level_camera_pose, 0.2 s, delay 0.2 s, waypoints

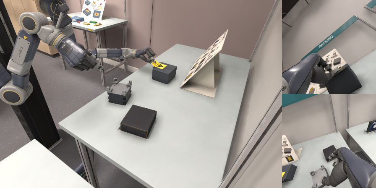R -171 285 609, 55 66 51, 54 19 -82, 42, tips 15 8 125, 15 86 126, 6 43 74, -10 40 66, -21 39 60. L 94 437 959, 74 46 -49, -39 89 26, 0, tips 16 -41 124, 19 -51 126, 6 -43 70, -10 -40 62, -21 -39 56. Base. Camera 527, 2 58 81, 100 -3 0
R457571402555566551554519418042t500500500i500500500m500500500r500500500l500500500 L523609490574546451461589526000t500500500i500500500m500500500r500500500l500500500 B500500500

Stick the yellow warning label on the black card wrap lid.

R470580387556567549559510420048t500495500i500504500 L523597489574547452460588525001t501488496i500515494m500500495r500500496l500500497 B500500501
